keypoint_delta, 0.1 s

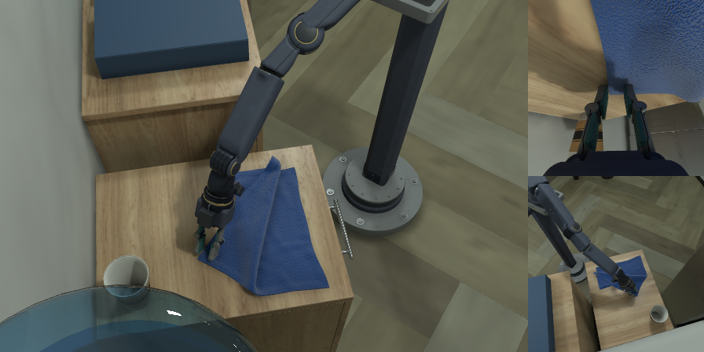R -134 1133 570, -22 88 -41, 88 0 -48, 24. Camera 1754, 0 83 56, 100 1 0

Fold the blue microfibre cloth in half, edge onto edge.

R504502499509500495491500505
